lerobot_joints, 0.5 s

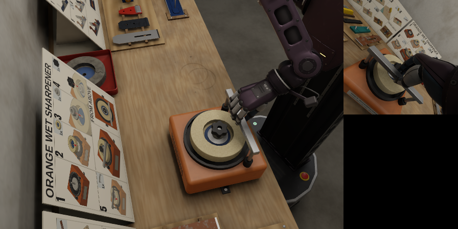R joints 127 -2 -119 117 -104 78 -50, 437 62 1023, 13 -8 -99, 97 -21 14, 12, tips 13 30 105, 18 56 107, 3 54 109, -10 54 103, -23 65 92. Torso joints 656. Base. Camera 841 322 1676, -32 -47 -82, -84 54 2
{"j1.pos": 127.0, "j2.pos": -1.8, "j3.pos": -118.9, "j4.pos": 116.9, "j5.pos": -104.2, "j6.pos": 77.8, "j7.pos": -50.2, "grip.pos": 15, "thumb_x.pos": 13.5, "thumb_y.pos": 30.1, "thumb_z.pos": 104.8, "index_x.pos": 18.1, "index_y.pos": 55.6, "index_z.pos": 107.4, "middle_x.pos": 3.3, "middle_y.pos": 54.0, "middle_z.pos": 108.7, "ring_x.pos": -10.4, "ring_y.pos": 54.3, "ring_z.pos": 102.6, "little_x.pos": -23.2, "little_y.pos": 64.5, "little_z.pos": 92.0, "t1.pos": 655.6, "forward.pos": 0.0, "left.pos": 0.0, "turn_left.pos": 0.0}

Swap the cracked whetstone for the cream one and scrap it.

{"j1.pos": 124.4, "j2.pos": -1.3, "j3.pos": -118.1, "j4.pos": 117.2, "j5.pos": -106.2, "j6.pos": 80.0, "j7.pos": -49.7, "grip.pos": 0, "thumb_x.pos": 14.9, "thumb_y.pos": 54.5, "thumb_z.pos": 94.3, "index_x.pos": 17.1, "index_y.pos": 43.3, "index_z.pos": 103.3, "middle_x.pos": 3.8, "middle_y.pos": 43.3, "middle_z.pos": 105.1, "ring_x.pos": -10.3, "ring_y.pos": 53.0, "ring_z.pos": 102.1, "little_x.pos": -23.2, "little_y.pos": 64.7, "little_z.pos": 92.0, "t1.pos": 656.3, "forward.pos": 0.0, "left.pos": 0.0, "turn_left.pos": 0.0}
